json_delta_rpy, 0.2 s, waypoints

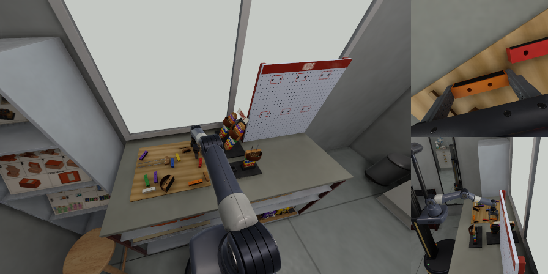R 723 55 24, 1 0 -100, -96 27 -1, 91. Base. Head -12 43. Camera 23 137 843, 72 -15 -68, -20 -98 0

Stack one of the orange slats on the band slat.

{"arm": {"position": {"x": -0.2, "y": -0.3, "z": 9.0}, "grip": 0.73}}
